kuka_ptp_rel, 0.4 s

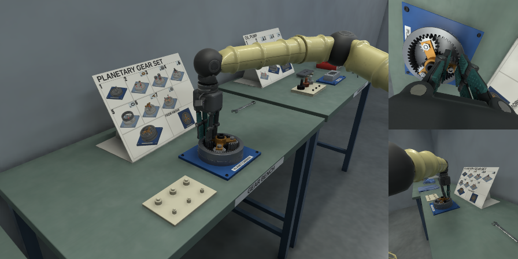R joints 104 35 81 96 101 88 -27, 778 -100 82, -1 -1 -100, 100 -6 -1, 21. Torso joints 537. Base. Camera 292 634 530, 53 -72 -44, -81 -59 0

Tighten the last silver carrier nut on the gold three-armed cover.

PTP_REL {A1 1.03, A2 -1.09, A3 -1.68, A4 -1.91, A5 1.19, A6 -1.17, A7 24.54}
GRIP(21.1)
